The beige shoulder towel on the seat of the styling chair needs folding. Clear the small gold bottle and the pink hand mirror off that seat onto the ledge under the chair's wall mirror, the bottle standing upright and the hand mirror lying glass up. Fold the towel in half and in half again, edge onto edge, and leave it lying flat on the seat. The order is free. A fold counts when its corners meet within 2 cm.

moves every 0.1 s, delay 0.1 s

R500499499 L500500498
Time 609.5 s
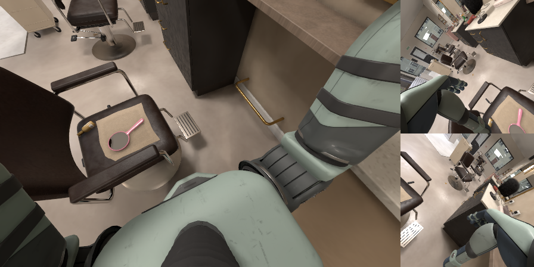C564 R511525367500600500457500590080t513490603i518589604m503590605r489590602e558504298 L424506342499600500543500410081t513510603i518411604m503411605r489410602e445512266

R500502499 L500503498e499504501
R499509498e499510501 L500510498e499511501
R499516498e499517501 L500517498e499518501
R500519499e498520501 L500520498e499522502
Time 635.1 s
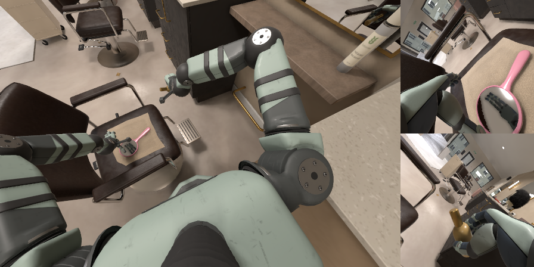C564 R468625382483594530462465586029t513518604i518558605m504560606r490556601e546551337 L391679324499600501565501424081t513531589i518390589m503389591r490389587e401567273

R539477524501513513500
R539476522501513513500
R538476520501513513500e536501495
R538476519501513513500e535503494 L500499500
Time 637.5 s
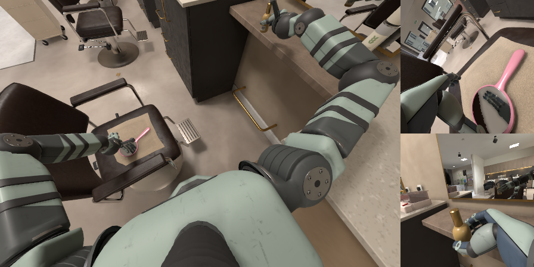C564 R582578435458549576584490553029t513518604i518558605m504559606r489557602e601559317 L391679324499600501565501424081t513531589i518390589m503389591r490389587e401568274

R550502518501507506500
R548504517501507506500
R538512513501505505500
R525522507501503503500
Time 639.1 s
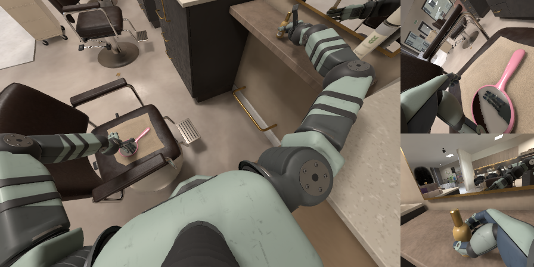C564 R602590442461545580589497545029t513518604i518558605m504560606r489557602e596562322 L391679324499600501565501424081t513531589i518390589m503389591r490389587e401568274

hold
hold
R500502498
R500504498
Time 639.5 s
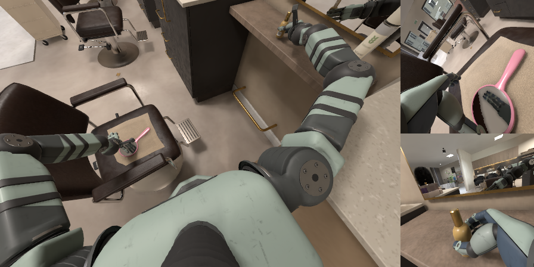C564 R602590442461545580589497545029t513518604i518558605m504560606r489557602e596562322 L391679324499600501565501424081t513531589i518390589m503389591r490389587e401568274

R500503498
hold
hold
hold
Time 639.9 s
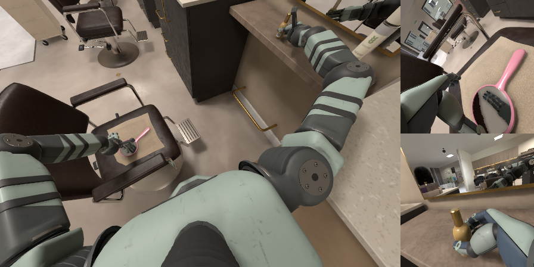C564 R602591442461545580589497545029t513518604i518558605m504560606r489557602e596563322 L391679324499600501565501424081t513531589i518390589m503389591r490389587e401568274

R499500499t501518496i499492498r501497499
Rt500505501i499508500m500503499r501501500
Rt500479500i500526497m499522498r500511501
Rt500460491i500542490m499537493r499533496
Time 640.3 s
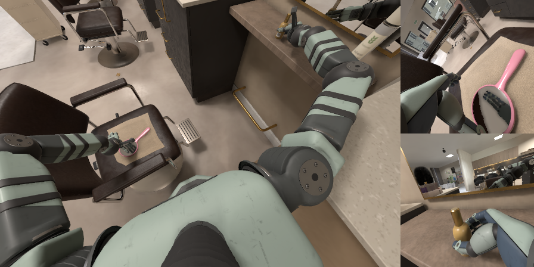C564 R602591442461545580589497545039t514515606i517568605m504566605r490560602e596563322 L391679324499600501565501424081t513531589i518390589m503389591r490389587e401568274

Rt499457487i500540487m500542488r499547488
Rt498471486m500528489r500538487
Rt499486490i500512492r500523489
Rt500494495m500507495r500510494
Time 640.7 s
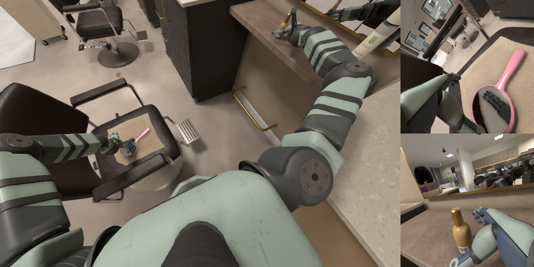C564 R602591442461545580589497545080t512471591i518608591m503607593r489608590e596563322 L391679324499600501565501424081t513531589i518390589m503389591r490389587e401568274

hold
Rt500498498
R502493493 L500507499
R506483485 L500521499
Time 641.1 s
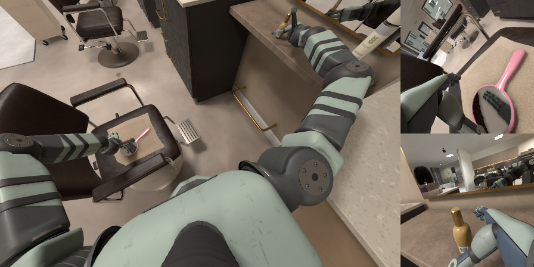C564 R602591442461545580589497545080t512469589i518610590m503610591r489611588e597562321 L391680324499600501565501424081t513531589i518390589m503389591r490389587e401569274

R509475479 L501530500
R509473477 L501532500
R509472477 L501528500
R510470477 L500521499
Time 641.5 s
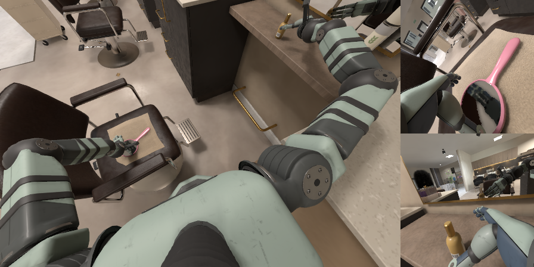C564 R606580433461545581589497545080t512469589i518610590m503610591r489611588e605562312 L391693324499600500565501424081t513531589i518390589m503389591r490389587e404581276

R501471477499497499500 L499514499
R486475478498493496500 L499512499
R481482484498493495500 L500509499
R488491492
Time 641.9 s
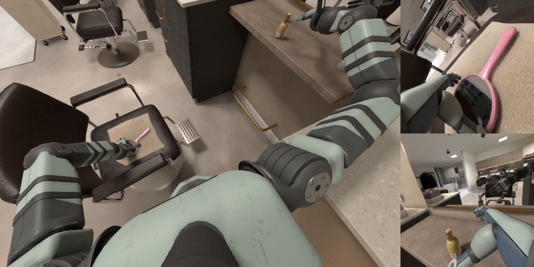C564 R603569424458549576585494552080t512469589i518610590m503610591r489611588e609563307 L391699324499600501565501424081t513531589i518390589m503389591r490389587e406586276

hold
hold
R500499499500500499500
hold
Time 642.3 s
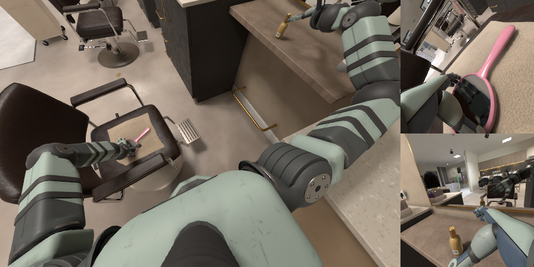C564 R602570424458549576585493552080t512469589i518610590m503610591r489611588e609563307 L391699324499600500565501424081t513531589i518390589m503389591r490389587e406586276

hold
R478496495499497498500 L500497499t500497504i500504503m500503503r500503503
R457493492498493495500 L500494499t500493507i500507506m500507506r500507506
R448491490498491493500 Lt500490509i500510508m500510508r500510508
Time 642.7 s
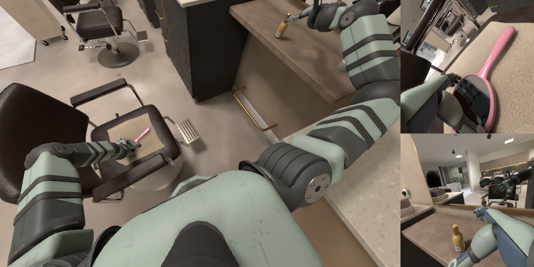C564 R594568422456552574583491556080t512469589i518610590m503611591r489611588e609562307 L391698324499600500565501424081t512529592i518393592m503392594r490392590e405585276

R448493490497491493500 Lt500494506i500511508m500511508r500511508
R449495490497491493500 L499499500t500504497i500509506m500511507r500511507
R450498491497491492500e490491511 Lt500501498i500504502m500503501r500506504
R450502491497490491500 Lt500496501i500506502m500503500r500504502
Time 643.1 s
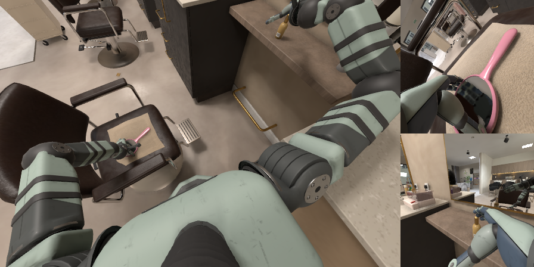C564 R572567418453560565573484566080t512469589i518610590m503611591r489611588e606559311 L391697325499600501565502424081t513528593i518401598m503401601r490404599e405585276

R449506491496488490500
R451509491496487490500 Li500504502
R452512492496487490500 Lt500496502m500503501
R453514492496487489500 Lt500495503i500506503m500504501
